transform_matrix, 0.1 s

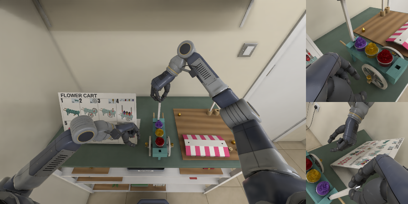R 524 -34 266, 2 0 -100, -34 94 0, 2, tips 15 35 124, 23 49 125, 7 55 125, -10 43 56, -22 42 51. L 374 82 137, -18 -36 -91, -90 43 0, 14, tips 15 -26 124, 15 -68 126, 7 -44 74, -10 -40 66, -22 -40 59. Base. Head 0 41. Camera 118 1 607, 75 0 -66, 0 -100 0
right matrix: -0.940 -0.340 0.016 0.524 -0.340 0.940 0.004 -0.034 -0.017 -0.002 -1.000 0.266; gripper: 0.002; thumb: 0.015 0.035 0.124; index: 0.023 0.049 0.125; middle: 0.007 0.055 0.125; ring: -0.010 0.043 0.056; little: -0.022 0.042 0.051
left matrix: -0.397 -0.901 -0.176 0.374 -0.824 0.434 -0.365 0.082 0.405 0.000 -0.914 0.137; gripper: 0.014; thumb: 0.015 -0.026 0.124; index: 0.015 -0.068 0.126; middle: 0.007 -0.044 0.074; ring: -0.010 -0.040 0.066; little: -0.022 -0.040 0.059
base: 0.000 0.000 0.000
head: 0.000 0.721

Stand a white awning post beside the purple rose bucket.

right matrix: -0.940 -0.341 0.016 0.523 -0.341 0.940 0.004 -0.034 -0.017 -0.002 -1.000 0.265; gripper: 0.000; thumb: 0.015 0.043 0.122; index: 0.023 0.048 0.124; middle: 0.006 0.048 0.122
left matrix: -0.397 -0.901 -0.176 0.374 -0.824 0.434 -0.364 0.081 0.404 0.001 -0.915 0.137; gripper: 0.015; middle: 0.006 -0.044 0.074
